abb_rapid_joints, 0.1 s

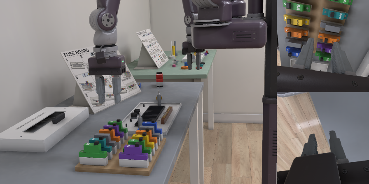R joints 27 24 46 122 0 -13 -117, 239 -280 143, 0 0 -100, 100 0 0, 28. L joints 50 33 31 97 0 20 -132, 300 470 180, 0 0 -100, 99 14 0, 37. Torso joints 849. Base. Camera -179 1367 427, 39 -89 -22, -92 -38 -6
T_ROB_R: MoveAbsJ [27.4,24.1,46.1,122.5,-0.3,-12.5,-117.0], vmax, fine, tool0;
T_ROB_R: g_MoveTo 28.4;
T_ROB_L: MoveAbsJ [49.7,32.8,30.5,96.6,0.4,20.1,-131.9], vmax, fine, tool0;
T_ROB_L: g_MoveTo 36.5;
Set_torso [848.8];
Set_base [0.0,0.0,0.0];

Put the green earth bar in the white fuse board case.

T_ROB_R: MoveAbsJ [27.4,24.1,46.1,122.4,0.0,-12.5,-117.2], vmax, fine, tool0;
T_ROB_L: MoveAbsJ [49.7,32.7,30.5,96.7,0.3,20.1,-131.8], vmax, fine, tool0;
Set_base [0.2,-1.3,0.2];
